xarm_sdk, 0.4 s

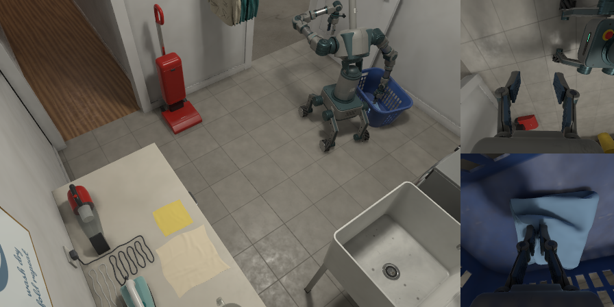R 117 -522 62, 0 2 -100, -96 28 1, 6. L 433 -23 737, -1 -1 -100, -100 0 1, 54. Base. Camera -1664 1550 2310, 57 -19 -80, -31 -95 0
right.set_servo_cartesian([116.6, -522.4, 61.5, 179.7, 1.2, -106.3])
right.set_gripper_position(56)
left.set_servo_cartesian([433.3, -23.1, 737.2, 179.6, -0.3, -90.1])
left.set_gripper_position(481)
base.move(0.0, 0.0, 0.0)

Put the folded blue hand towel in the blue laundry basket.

right.set_servo_cartesian([126.9, -526.0, 49.7, 179.4, 0.0, -106.6])
right.set_gripper_position(399)
left.set_servo_cartesian([433.6, -22.8, 736.9, 179.5, -0.3, -90.0])
